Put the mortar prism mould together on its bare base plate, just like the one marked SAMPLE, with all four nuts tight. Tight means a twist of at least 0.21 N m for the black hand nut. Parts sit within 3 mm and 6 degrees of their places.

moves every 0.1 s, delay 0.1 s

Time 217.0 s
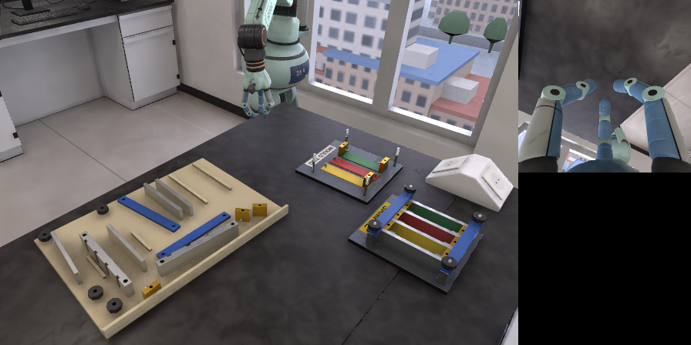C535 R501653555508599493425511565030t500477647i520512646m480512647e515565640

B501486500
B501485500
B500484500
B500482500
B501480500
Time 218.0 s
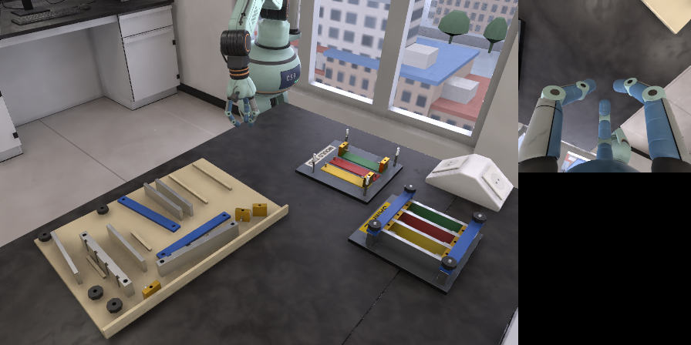C535 R488653540508599493425511565030t500477647i520512646m480512647e503565624

B501472500
B501471500
B501470500
B501469500
B501468500
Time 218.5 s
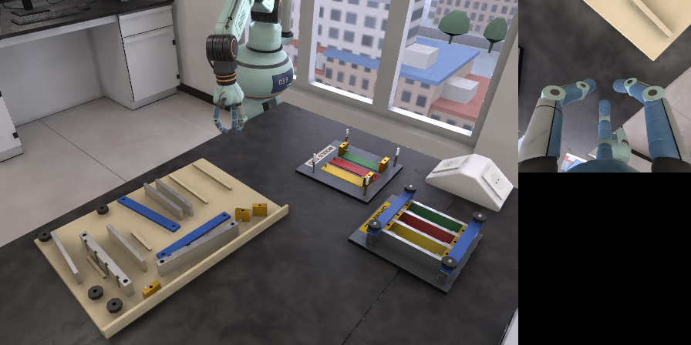C535 R479653528508599493425511565030t500477647i520512646m480512647e493565612

B501466500
B501465500
B501465500
B501464500
B501463500
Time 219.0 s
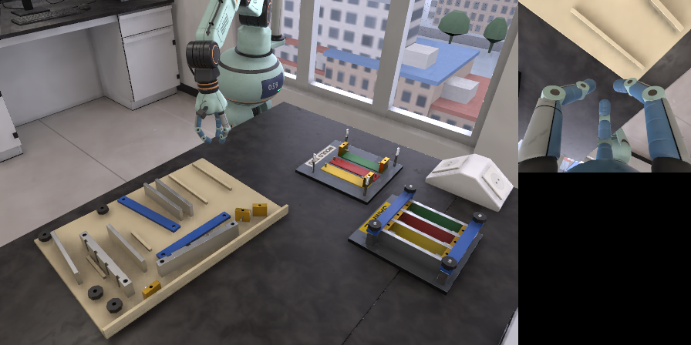C535 R466653513508599493425511565030t500477647i520512646m480512647e481565598

B501463500
B501462501
B501461501
B501461500
B502461500
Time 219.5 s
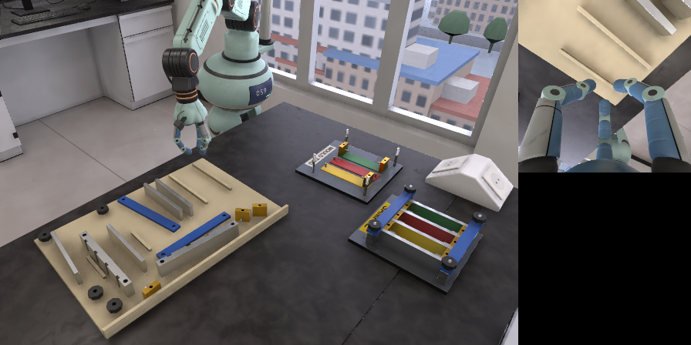C535 R454653498508599493424511565030t500477647i520512646m480512647e468565582

B502460500
B501460500
B501459500
B501459500
B501460500
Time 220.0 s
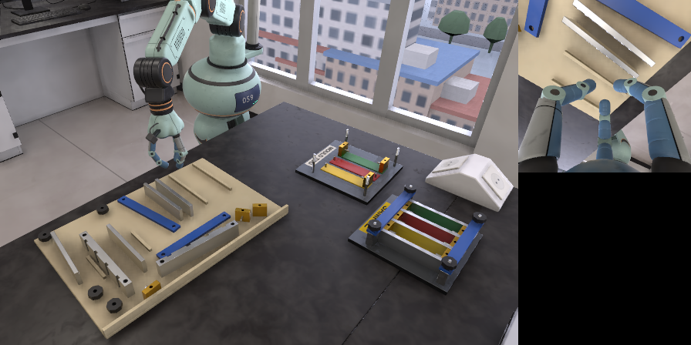C535 R439653480508599493424511565030t500477647i520512646m480512647e454565565

B502459500
B502459500
B501460500
R500500500 B501460501
B501460501
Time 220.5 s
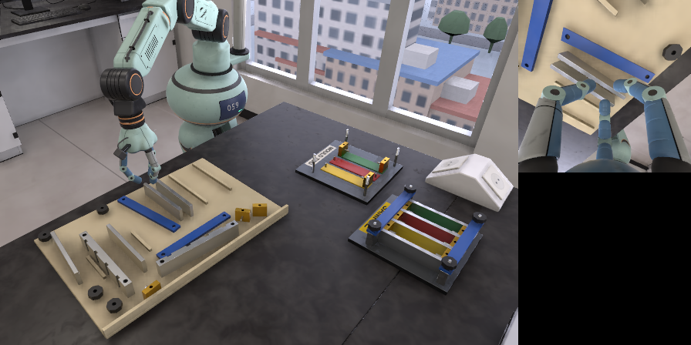C535 R425653463508599493424511565030t500477647i520512646m480512647e439565548

B501460500
B501461500
B502461500
B502461500
B501462500
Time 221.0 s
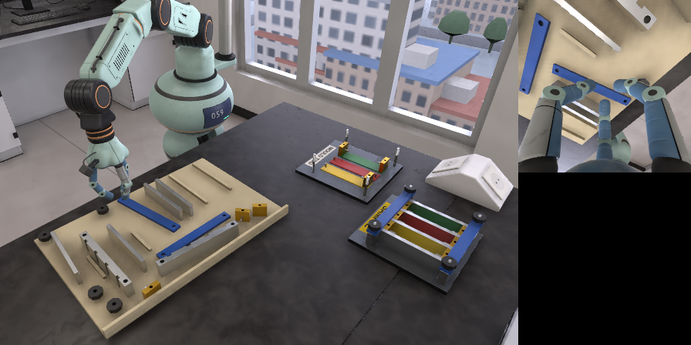C535 R411653447509599493424511564030t500477647i520512646m480512647e426565531

B501464500
B501465500
B501464500
B501465500
B501467501
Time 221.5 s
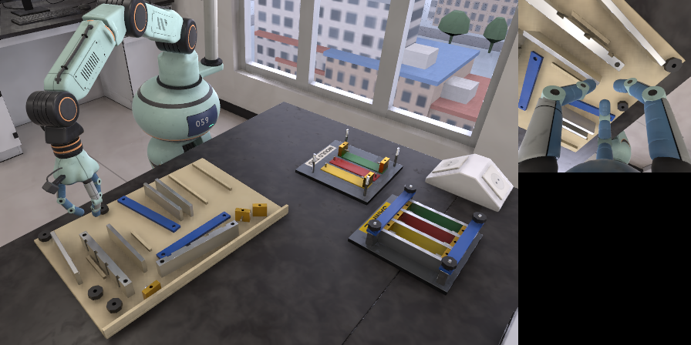C535 R399652431508599493424511564030t500477647i520512646m480512647e413565516

B501468501
B501469500
B501470500
B501470500
B501472500
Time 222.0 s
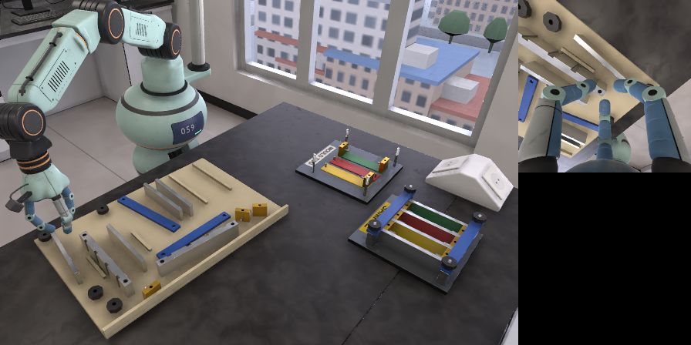C535 R387653417509599493424511564030t500477647i520512646m480512647e401565502

B501474500
B501475500
B501475500
B501477500
B501479500
